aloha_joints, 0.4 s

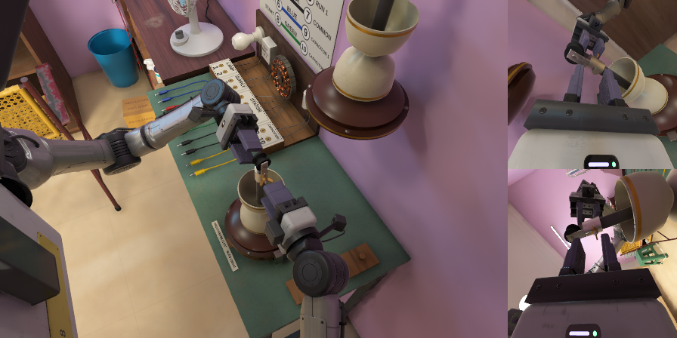R joints 46 28 -53 107 109 -38 49, 478 43 280, 0 100 -7, -16 -7 -98, 29. L joints 25 29 -11 105 117 -75 58, 479 158 282, -4 -100 -1, -43 3 -90, 29. Torso joints 325. Base. Camera 309 -250 866, 23 52 -83, 90 -43 -2
[0.428, 0.512, -0.195, 1.838, 2.047, -1.313, 1.020, 0.31, 0.798, 0.484, -0.929, 1.867, 1.904, -0.661, 0.863, 0.31, 0.325, 0.000, 0.000, 0.000]

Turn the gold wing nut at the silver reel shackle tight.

[0.328, 0.590, -0.101, 1.927, 2.122, -1.335, 1.024, 0.42, 0.743, 0.600, -0.896, 2.013, 1.906, -0.643, 0.896, 0.42, 0.325, 0.000, 0.000, 0.000]
